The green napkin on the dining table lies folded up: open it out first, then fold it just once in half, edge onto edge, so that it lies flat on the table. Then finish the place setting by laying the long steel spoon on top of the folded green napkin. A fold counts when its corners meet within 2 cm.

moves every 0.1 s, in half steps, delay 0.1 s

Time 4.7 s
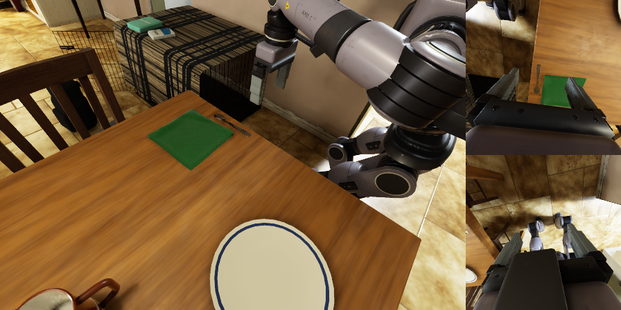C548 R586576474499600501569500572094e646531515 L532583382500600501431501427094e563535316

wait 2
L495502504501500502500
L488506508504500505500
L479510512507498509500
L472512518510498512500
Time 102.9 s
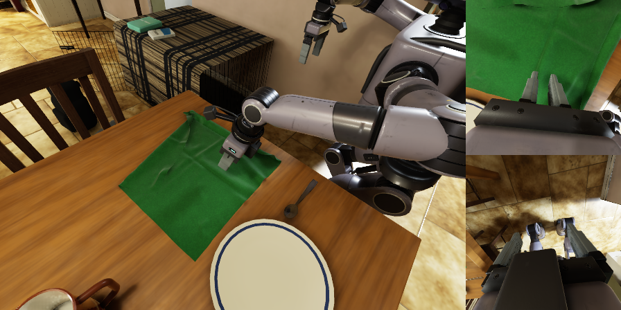C548 R586601474499600501569500572094e646555515 L504618350471595514546501589024e582549307

L396498471512482528500
L396502469511482526500
L398508469511484524500
L399516466508484521500
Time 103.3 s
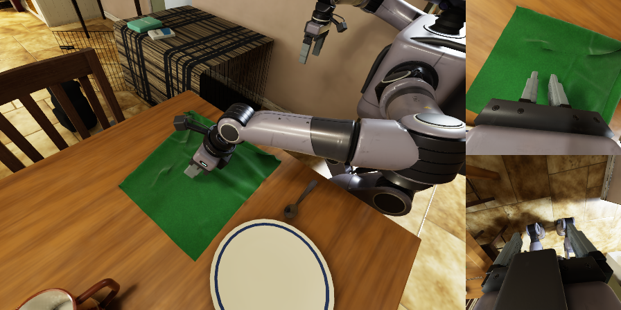C548 R586601474499600501569500572094e646555515 L482618343453586516534501594024e576554308

L405524466505484519500
L423524472504486515500
L446520480503490510500
L470510490500494506500
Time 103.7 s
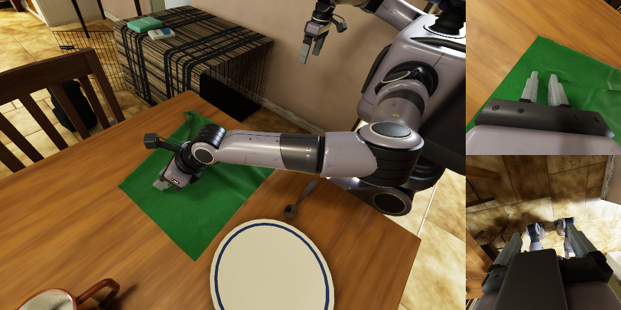C548 R586601474499600501569500572094e646555515 L464622337441580515524500597024e567562312

hold
hold
hold
hold
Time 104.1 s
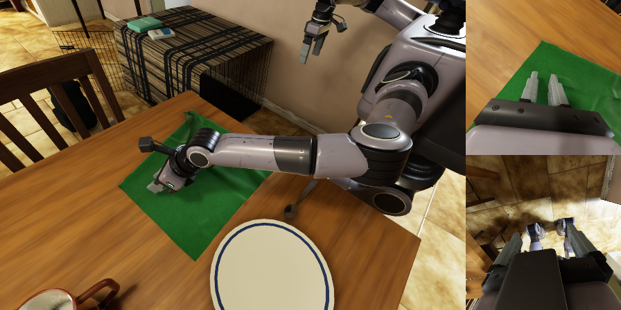C548 R586601474499600501569500572094e646555514 L462623336440579513522501597024e564564314

L496502501500498500500
L494506500
L492508502502496499500
L492506500502496499500
L492504500500496500500
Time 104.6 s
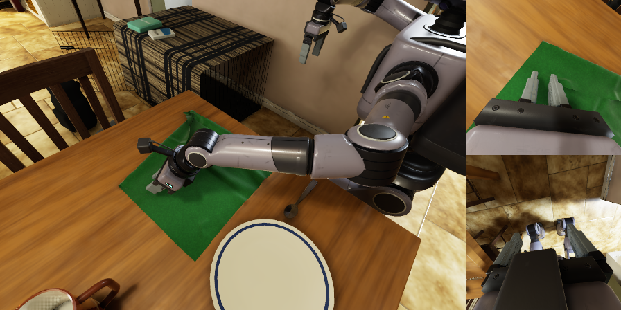C548 R586601474499600501569500572094e646555514 L461624336440579513521500598024e563565314

L492506500500496500500
L492506502500494500500
L494506500
L496508499
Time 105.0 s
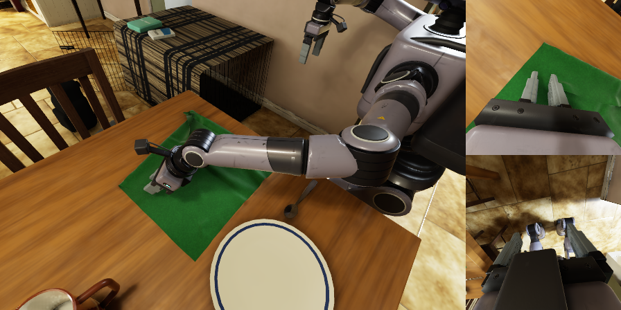C548 R586601474499600501569500572094e646555514 L459625337439579511517500598024e562567316

L498510501
L500512500
L500512500
L500512500
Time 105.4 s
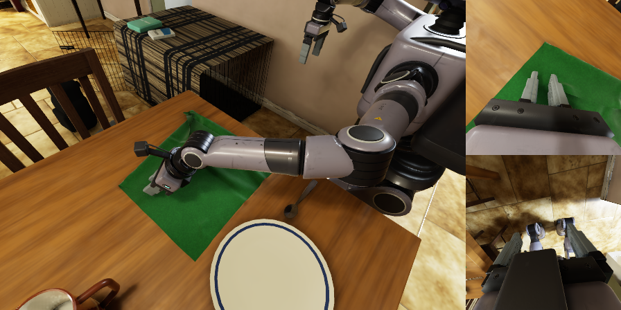C548 R586601474499600501569500572094e646555514 L458627337439579510517500599024e561568316

L500512500
L500500500
hold
hold
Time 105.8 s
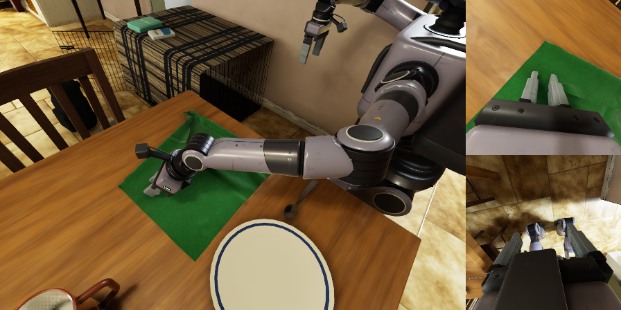C548 R586601474499600501569500572094e646555514 L458628337439578510517500599024e561568316

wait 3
L500502500
L500506500500500500490
L500506500500500500490
L500506500499500498490
L500506500499500498493
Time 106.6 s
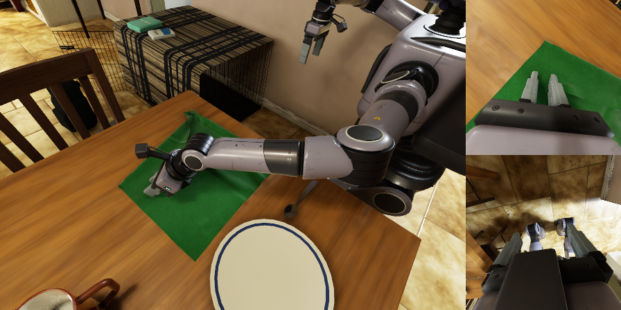C548 R586601474499600501569500572094e646555514 L458628337439578511517500599014e561568316

L500506500499500498493
L500506500500500500495
hold
hold
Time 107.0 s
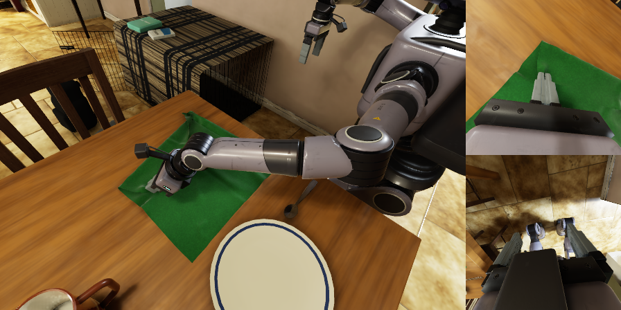C548 R586601474499600501569500572094e646555514 L458628337439579511517500599002e561568316

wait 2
L497494503500498500500
L490480507
L484464509499498504500
L482456509500496506500
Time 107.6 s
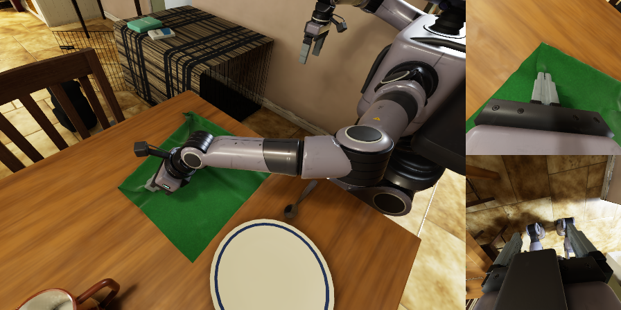C548 R586601474500600501569500572094e646555514 L457627337439578510516500599002e561568317

L480452512502496506500
L480456512501496504500
L484464509499496504500
L487474506
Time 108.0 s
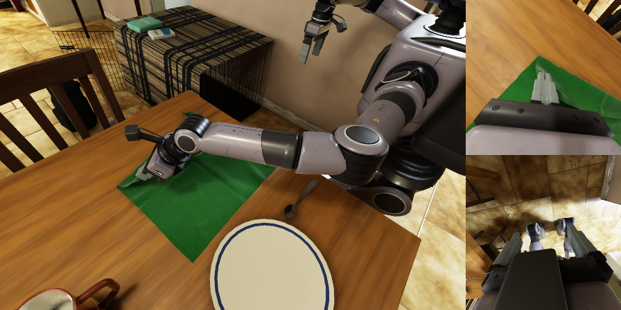C548 R586601474499600501569500572094e646555514 L453617340436576509513500599002e559569318

L493484504
L498494501501500502500
hold
hold
